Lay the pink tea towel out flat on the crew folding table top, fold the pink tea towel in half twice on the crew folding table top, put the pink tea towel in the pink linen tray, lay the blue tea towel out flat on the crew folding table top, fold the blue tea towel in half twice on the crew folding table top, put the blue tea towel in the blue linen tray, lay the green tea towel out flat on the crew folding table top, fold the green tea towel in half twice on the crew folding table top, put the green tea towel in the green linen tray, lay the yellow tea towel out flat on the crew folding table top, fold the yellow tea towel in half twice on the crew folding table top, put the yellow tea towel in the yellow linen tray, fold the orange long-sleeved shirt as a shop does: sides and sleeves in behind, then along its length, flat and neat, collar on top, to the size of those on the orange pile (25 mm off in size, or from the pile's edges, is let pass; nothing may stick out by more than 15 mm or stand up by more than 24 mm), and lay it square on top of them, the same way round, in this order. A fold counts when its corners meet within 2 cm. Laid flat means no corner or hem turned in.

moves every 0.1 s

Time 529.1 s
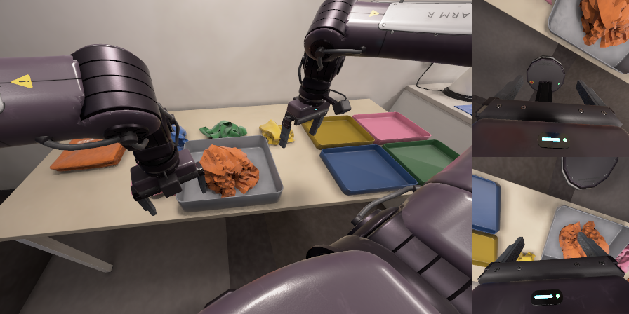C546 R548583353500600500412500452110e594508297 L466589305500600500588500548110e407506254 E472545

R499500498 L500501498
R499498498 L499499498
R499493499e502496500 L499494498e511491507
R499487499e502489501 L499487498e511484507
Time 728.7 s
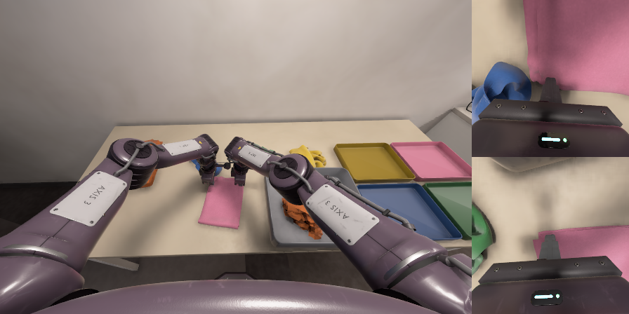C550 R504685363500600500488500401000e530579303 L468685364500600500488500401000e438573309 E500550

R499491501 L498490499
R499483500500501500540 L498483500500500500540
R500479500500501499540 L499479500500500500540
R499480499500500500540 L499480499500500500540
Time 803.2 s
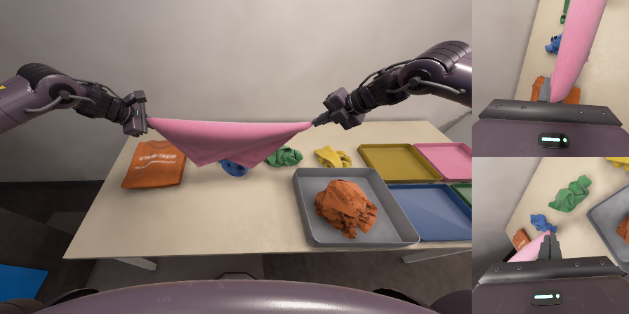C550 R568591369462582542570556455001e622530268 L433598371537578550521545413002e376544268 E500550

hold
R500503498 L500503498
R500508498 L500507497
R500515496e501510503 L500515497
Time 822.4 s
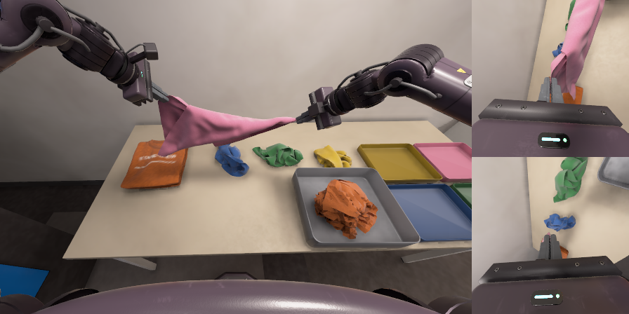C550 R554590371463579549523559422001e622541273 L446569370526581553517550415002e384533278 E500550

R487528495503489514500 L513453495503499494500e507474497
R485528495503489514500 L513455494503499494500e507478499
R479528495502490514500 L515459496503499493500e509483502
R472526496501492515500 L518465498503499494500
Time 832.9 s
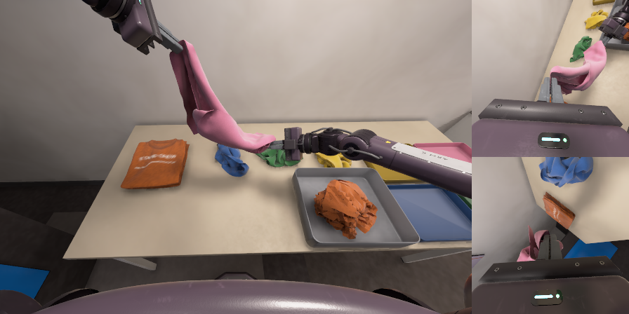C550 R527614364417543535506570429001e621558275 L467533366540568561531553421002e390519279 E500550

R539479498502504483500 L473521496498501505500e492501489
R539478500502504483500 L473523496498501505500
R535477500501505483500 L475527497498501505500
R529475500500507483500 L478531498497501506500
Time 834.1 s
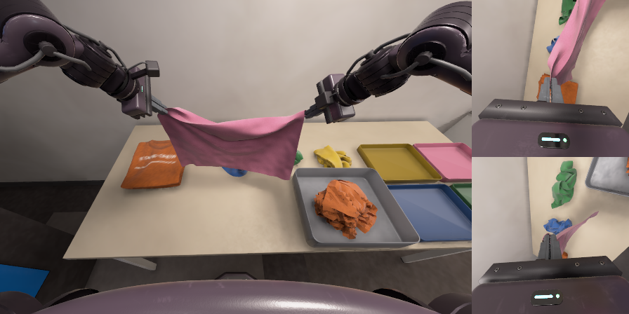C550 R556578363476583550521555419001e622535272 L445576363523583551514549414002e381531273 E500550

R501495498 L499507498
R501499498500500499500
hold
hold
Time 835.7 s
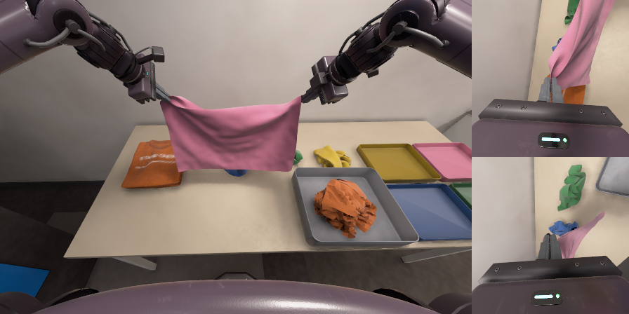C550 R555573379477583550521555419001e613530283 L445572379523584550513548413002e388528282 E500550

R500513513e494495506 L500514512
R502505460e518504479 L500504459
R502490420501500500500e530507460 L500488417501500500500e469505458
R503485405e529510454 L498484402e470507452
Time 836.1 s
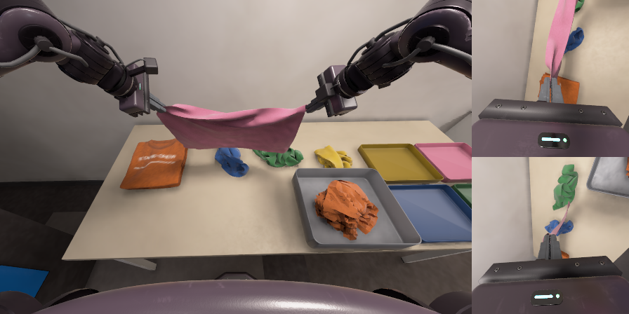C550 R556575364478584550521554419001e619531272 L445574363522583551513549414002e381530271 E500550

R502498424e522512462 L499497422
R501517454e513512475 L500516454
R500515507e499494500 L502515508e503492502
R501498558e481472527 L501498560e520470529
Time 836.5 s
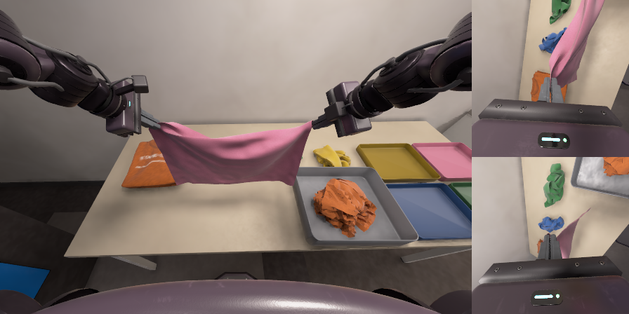C550 R556574351477583551521555419001e625534265 L445573350523583550513549414002e376533265 E500550

R501489584e468461542 L501488587e535460543
R501494581e463470543 L500494584e539469544
R500511559e471488536 L499509562e531488536
R499518522 L499515525
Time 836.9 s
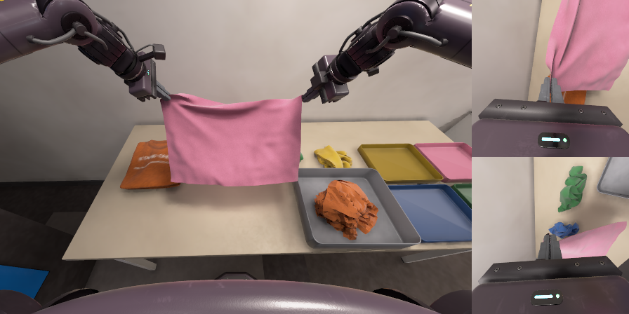C550 R556576379478584549521553418001e612522278 L445574379522584549513547413002e390521278 E500550

R499504466 L498503468
R499486422 L498486423
R499476404e531509450 L499478404e468509451
R499493419e522512460 L499495418e477513460
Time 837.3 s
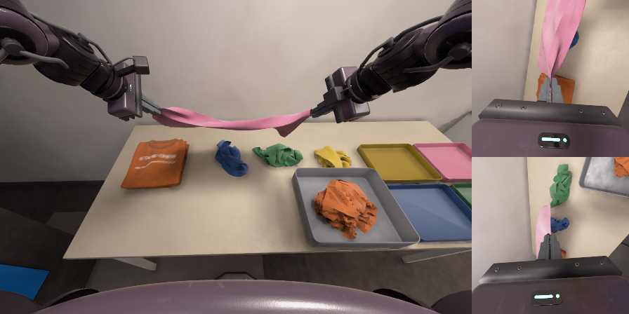C550 R556570350478583552521556420001e622527266 L444569351522582552513550415002e379526266 E500550

R499520449 L500522447e484518474
R499523502 L500524500
R499505556 L500504554
R498491586e468472548 L501490584e532471547
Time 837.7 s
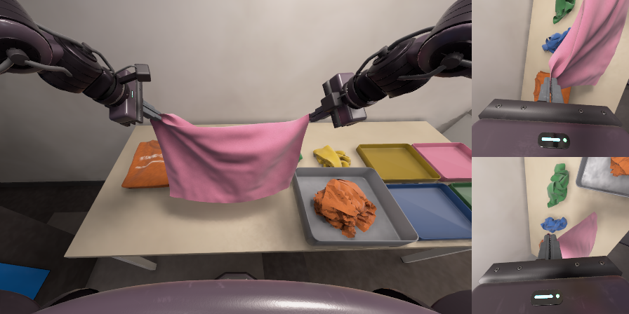C550 R555573358478584550521554419001e623528267 L444572357523584550513548413002e378527266 E500550

R498494585e462476549 L501493584e537475548
R500509564e469490539 L500508563e530491539
R502520530e485505523 L499520529e515503522
R501515476 L499515475e489509490
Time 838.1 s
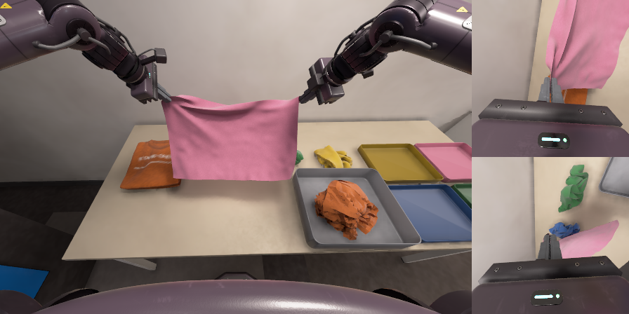C550 R555577378478584549521553418001e611523279 L444576377522584549513548413002e390521278 E500550

R500506437 L499503435e472511466
R500499447 L499498445
R500500479 L499500478
hold
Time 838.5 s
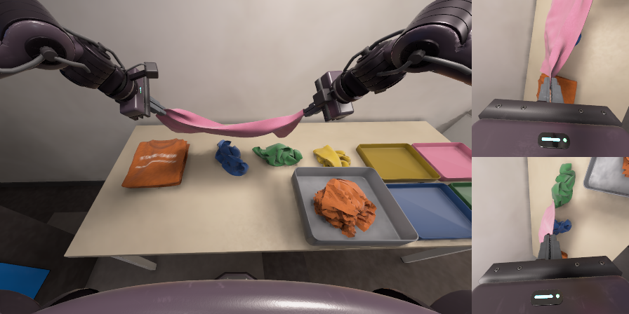C550 R555577364478583551521555419001e619527275 L444575363522583551513549414002e381525273 E500550

hold
hold
hold
hold
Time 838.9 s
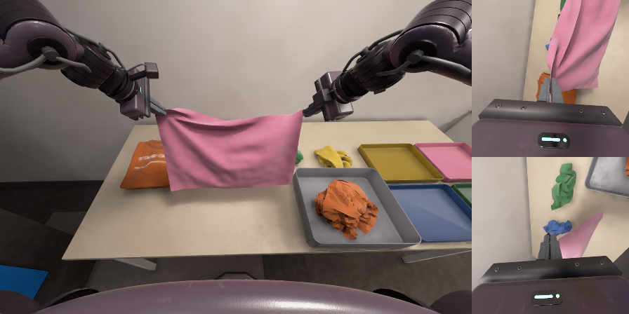C550 R555578363478584550521554419001e619527271 L444576362522584550513548413002e382525269 E500550

hold
hold
hold
hold
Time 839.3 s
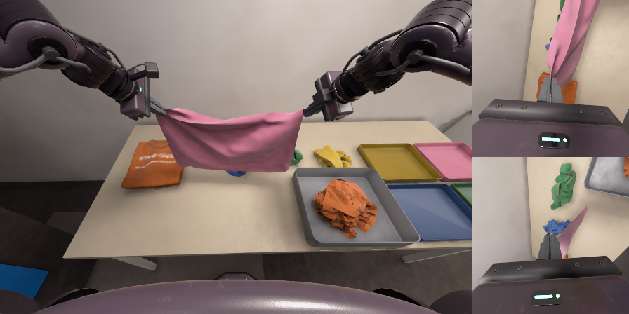C550 R555578364478584550521554419001e619527272 L444576363522584550513548413002e382525271 E500550

hold
hold
hold
hold
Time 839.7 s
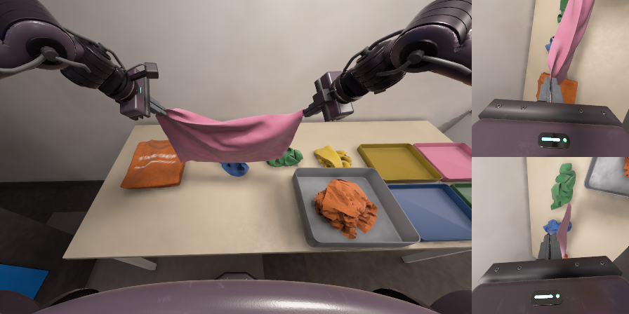C550 R555577363478584550521554419001e619527272 L444576362522584550513548413002e382525270 E500550

hold
hold
hold
hold
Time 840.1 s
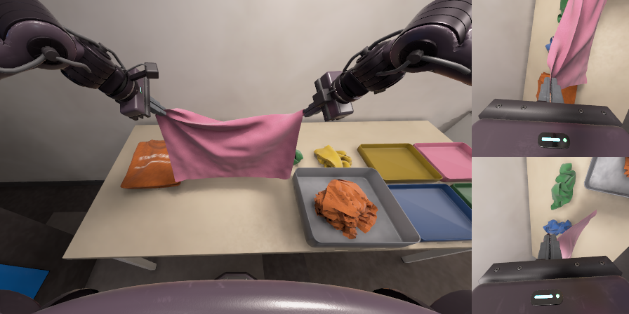C550 R555578363478584550521554419001e619527272 L444576362522584550513548413002e382525270 E500550

hold
hold
R501502499 L500502500
R502504502500501501500 L500505503
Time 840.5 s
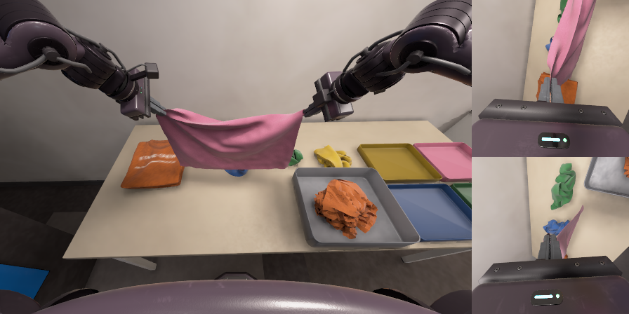C550 R556578364478584550521554419001e619527272 L444576363522584550513548413002e382525270 E500550

R503508508500503501500 L500509508
R503511512499504502500 L499511513
R504513515499504503500 L497514516
R504514516499504503500 L498515517
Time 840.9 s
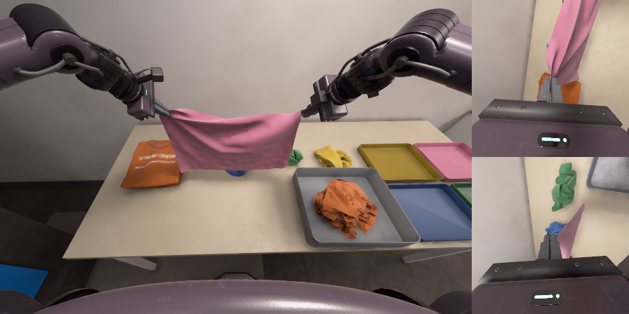C550 R557583370477584550514554417001e618528275 L443582369522584550513548413002e383526274 E500550

R503515516499505502500 L498516516
R503515515499505502500 L497516516
R503514514499504503500 L497515515
R503512512499504503500 L497513512
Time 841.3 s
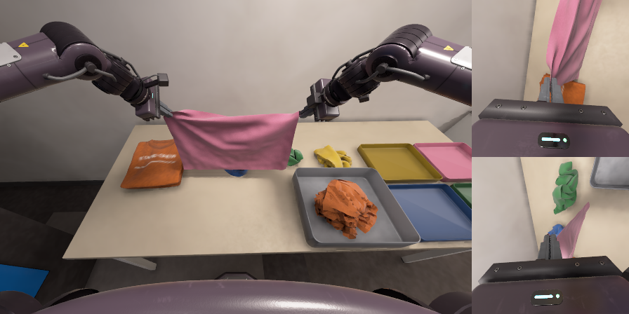C550 R558589377477584550506552415001e616530279 L442588377523584550513548413002e386528278 E500550

R502508508 L498509508
R501505504 L498505504
R500502500500501500500 L499502500
hold
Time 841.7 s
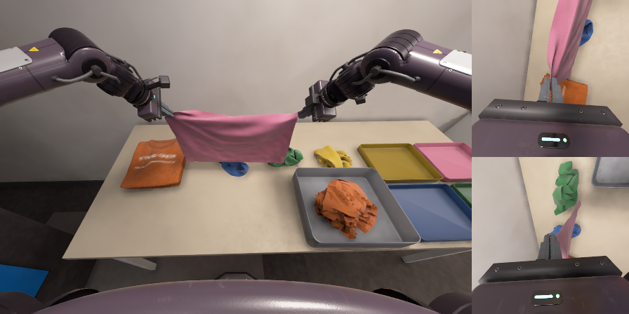C550 R559591379478584550504552415001e615531281 L442590379523584550513548413002e387529280 E500550

hold
hold
hold
hold
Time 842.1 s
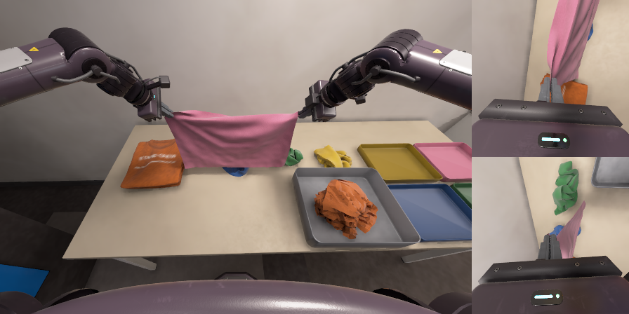C550 R559591379478584550504552415001e615531281 L442590379522584550513548413002e387529280 E500550

hold
hold
hold
hold
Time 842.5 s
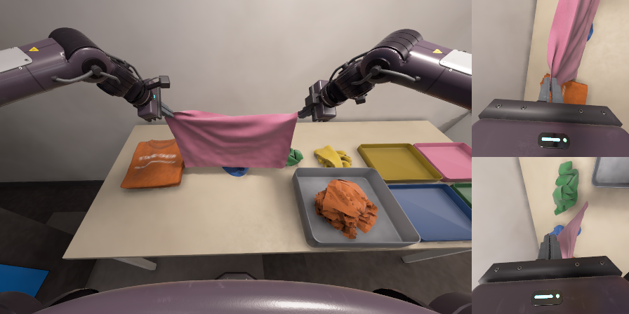C550 R558591379478584550504552415001e615531281 L442590379522584550513548413002e387529280 E500550

hold
hold
hold
hold
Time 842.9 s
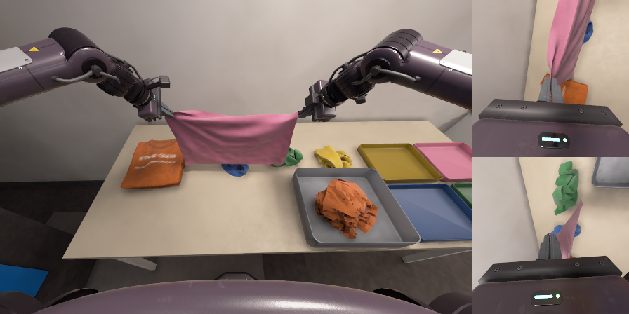C550 R558591379478584550504552415001e615531281 L442590379522584550513548413002e387529280 E500550

hold
hold
hold
hold
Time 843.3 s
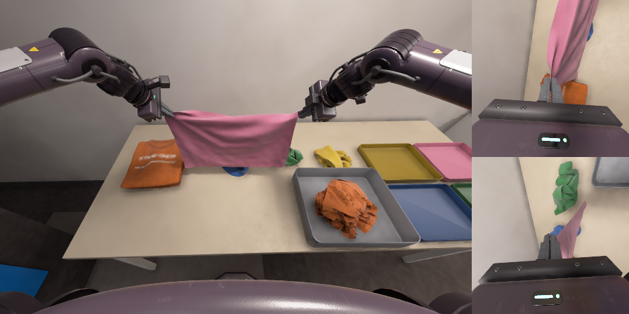C550 R559591379478584550504552415001e615531281 L442590379522584550513548413002e387529280 E500550

hold
hold
hold
hold
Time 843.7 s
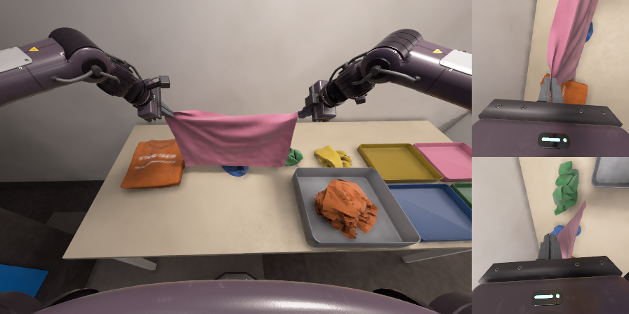C550 R559591379478584550504552415001e615531281 L442590379522584550513548413002e387529280 E500550

hold
hold
hold
hold
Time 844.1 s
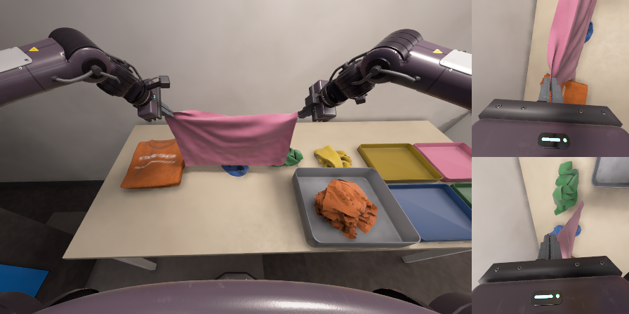C550 R559591379478584550504552415001e615531281 L442590379522584550513548413002e387529280 E500550

hold
hold
hold
hold
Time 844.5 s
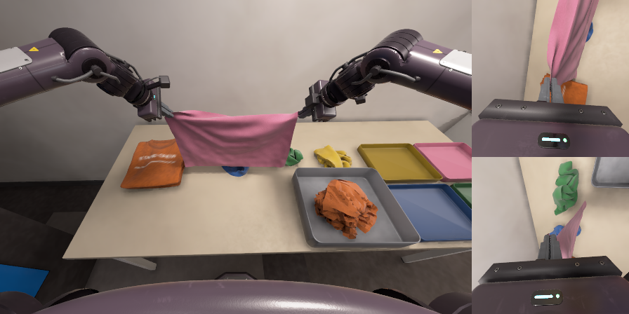C550 R559591379478584550504552415001e615531281 L442590379522584550513548413002e387529280 E500550

hold
hold
hold
hold
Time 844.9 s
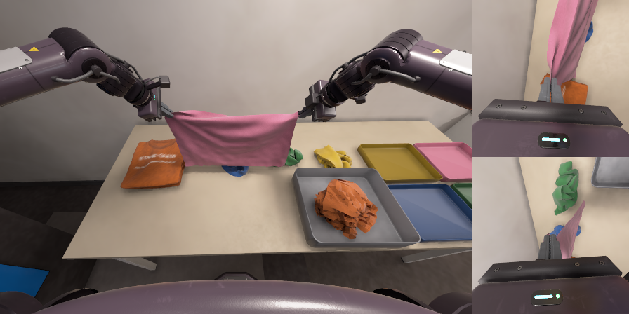C550 R559591379478584550504552415001e615531281 L442590379522584550513548413002e387529280 E500550

hold
hold
hold
R501500499
R502500499 L498500498
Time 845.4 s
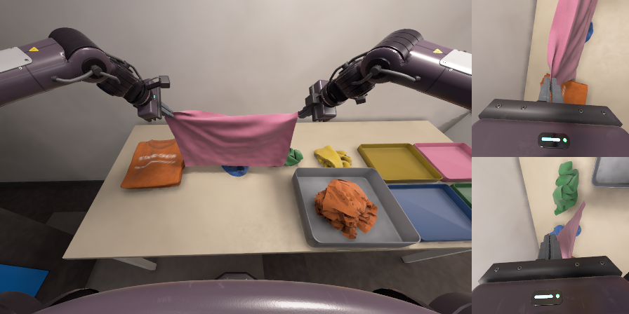C550 R559591379478584550504552415001e615531281 L442590379522584550513548413002e387529280 E500550

R504501499 L497500498
R504501498 L497500498
R504501498 L497500499
L497501499e502495501
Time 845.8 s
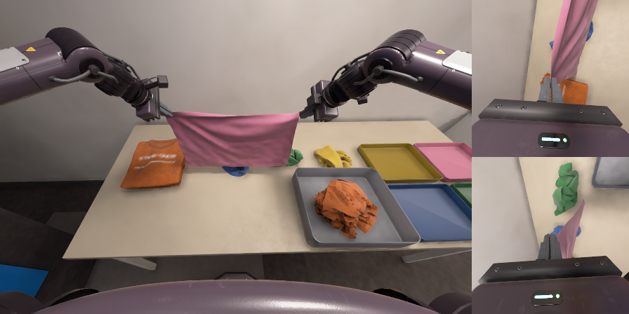C550 R560591379478584550504552415001e615531280 L441590379523584550513548413002e386529279 E500550

hold
hold
hold
R501500498 L499500498
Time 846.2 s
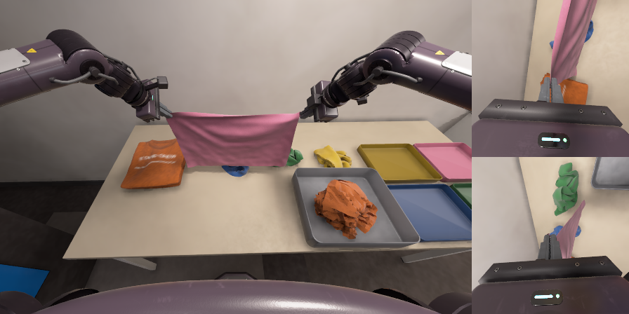C550 R560591379478584550504552415001e615531280 L441590379523583550513548413002e386528279 E500550

hold
hold
hold
hold
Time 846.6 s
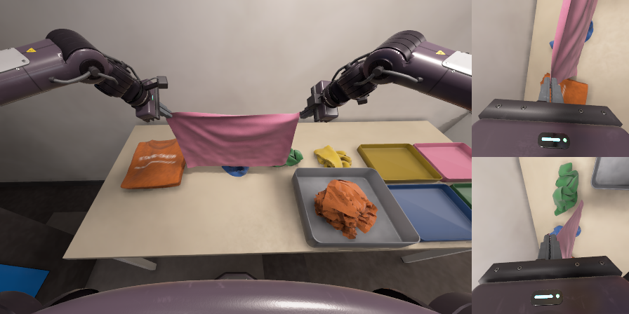C550 R560591379478584550504552415001e615531280 L441590379523584550513548413002e386528279 E500550

hold
hold
hold
hold
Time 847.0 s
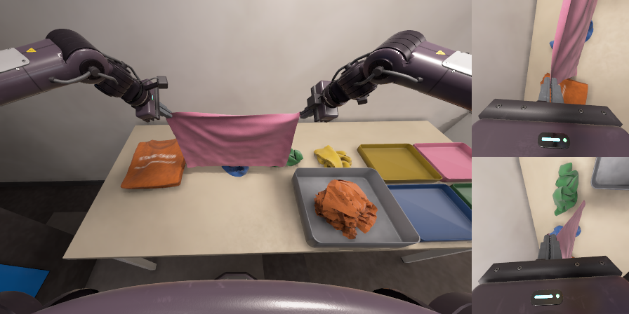C550 R560591379478584550504552415001e615531280 L441590379523584550513548413002e386528279 E500550

hold
hold
hold
hold
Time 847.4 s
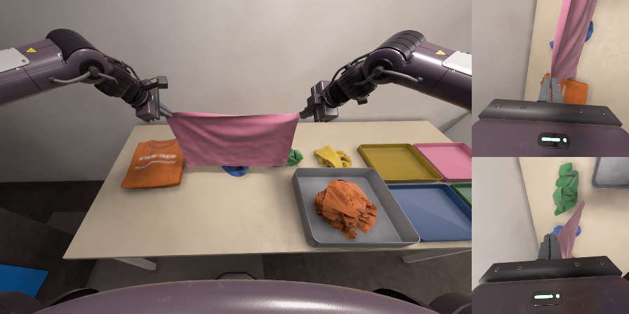C550 R560591379478584550504552415001e615531280 L441590379523584550513548413002e386528279 E500550

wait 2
R502501499 L498500499
R503500499 L497500499
L497501499
R503500499 L497501498
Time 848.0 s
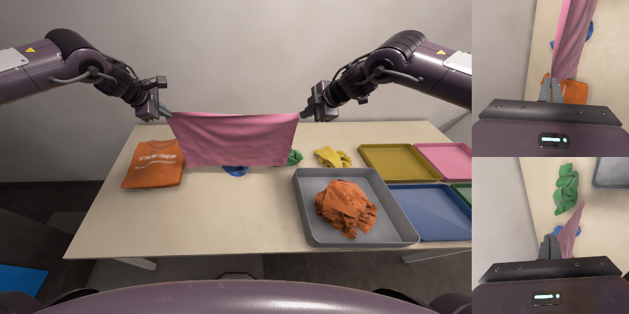C550 R560591379477584550504552415001e615531280 L440590379523583550513548413002e386528279 E500550

hold
L498500498
hold
hold
hold
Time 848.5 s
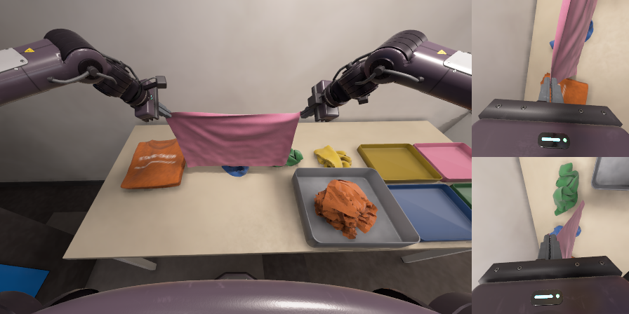C550 R560591379477584550504552415001e615531280 L440590379523583550513548413002e386528279 E500550

hold
R503500494500501500500 L498500495
R503500489498501501500 L498500490498500500500
R502499480496501502500 L498500480496501499500
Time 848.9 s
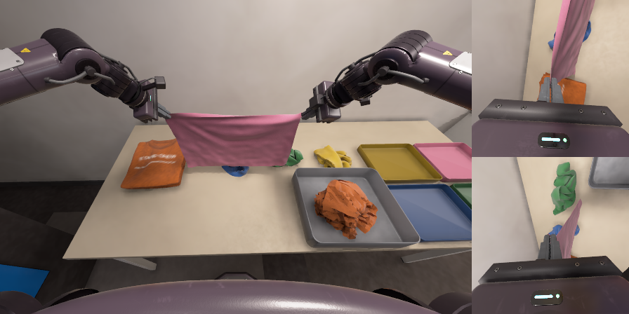C550 R561591376476584548503550414001e616532278 L440590376524584548512547412002e385528278 E500550

R502499471494501503500 L498499471495501497500
R502499461492501504500e509499485 L497499462493502496500
R501499455490502505500e510500482 L497499456491503496500
R501499452489502506500e511503481 L498497453491503496500
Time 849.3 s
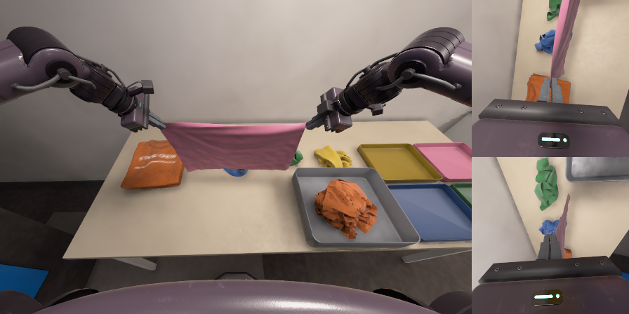C550 R561590362471587540499541409001e621532271 L440589362530587540512538408002e380531270 E500550

R501500452489501506500 L498497452490503496500
R500500452489501506500 L499498452490503496500
R500500452488501506500 L500500452490503495500
R500500453489501506500 L501499453491504495500
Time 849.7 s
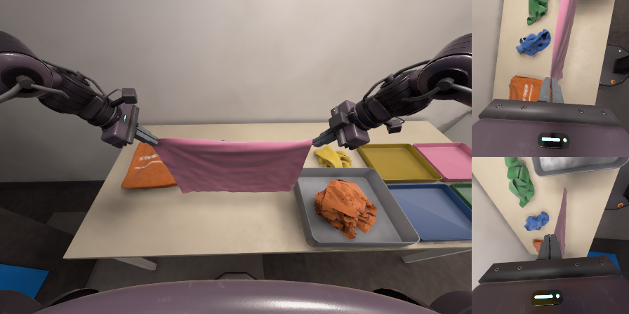C550 R560589340462589525494524403001e627537262 L440588340538589525510523403002e374535261 E500550

R499500454491500506500 L500500453491504495500
R499501457492499506500 L499501456493503495500
R499502460494499506500 L499502459495502494500
R499503462495498506500 L500504462495502494500
